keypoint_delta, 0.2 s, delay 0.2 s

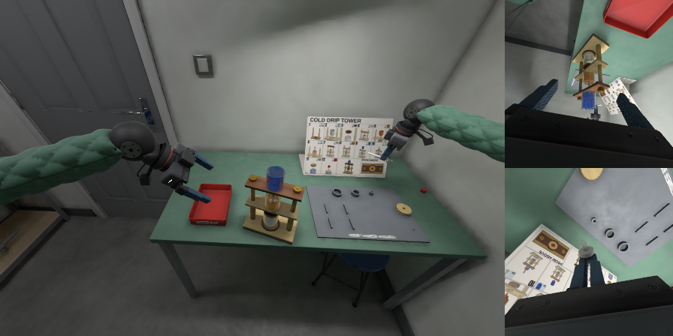R 560 488 664, -13 99 6, -61 -3 -79, 7. L -129 383 401, 64 75 17, -9 -15 99, 109. Base. Camera 687, 0 64 77, 100 0 0

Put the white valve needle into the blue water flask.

R422499492461493508472492512 L500500500 B500500500
